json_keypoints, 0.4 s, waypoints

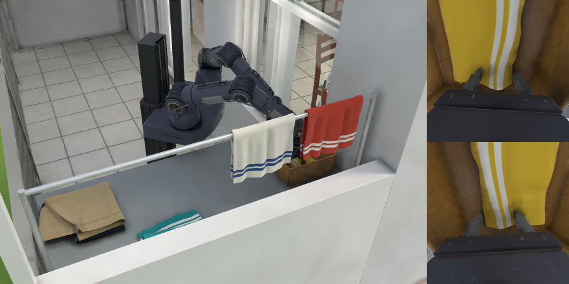R 607 -155 833, 7 6 -100, 70 71 9, 70. L 467 -12 833, 6 6 -100, -70 -71 -9, 70. Base. Camera 764 -1737 2143, -27 75 -60, 94 33 0
{"right": {"points": [598.5, -161.7, 952.7, 574.8, -186.5, 829.2, 638.3, -122.7, 837.2]}, "left": {"points": [459.6, -19.0, 953.0, 435.8, -43.3, 829.5, 498.6, 20.0, 837.4]}, "base": [0.0, 0.0, 0.000]}

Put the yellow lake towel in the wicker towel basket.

{"right": {"points": [600.7, -159.9, 986.4, 575.0, -185.8, 863.5, 638.6, -122.0, 869.9]}, "left": {"points": [459.3, -16.2, 987.4, 435.3, -42.4, 864.3, 498.0, 21.1, 871.1]}}
